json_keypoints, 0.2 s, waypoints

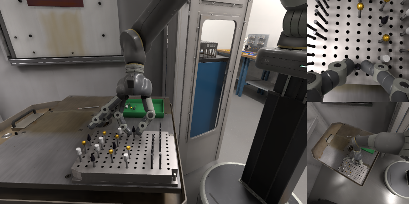R 692 -60 69, 18 38 -91, 90 -43 0, 9, tips 0 -18 176, 30 124 157, 0 14 178, -30 122 159. Base. Camera 806 362 359, -36 -84 -41, -92 40 0
{"arm": {"points": [670.2, -106.0, 178.1, 679.2, -53.8, 69.5, 705.0, -66.1, 69.4], "thumb": [0.0, -17.5, 175.8], "index": [30.3, 124.3, 157.1], "middle": [0.0, 14.4, 178.4], "ring": [-30.3, 122.0, 159.4]}, "base": [0.0, 0.0, 0.000]}

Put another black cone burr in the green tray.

{"arm": {"points": [669.9, -105.7, 177.5, 682.8, -55.4, 68.9, 700.8, -64.0, 68.9], "thumb": [0.0, -14.5, 175.7], "index": [30.3, 122.4, 159.0], "middle": [0.0, 8.9, 175.9], "ring": [-30.3, 123.4, 157.6]}, "base": [0.1, 0.0, 0.000]}
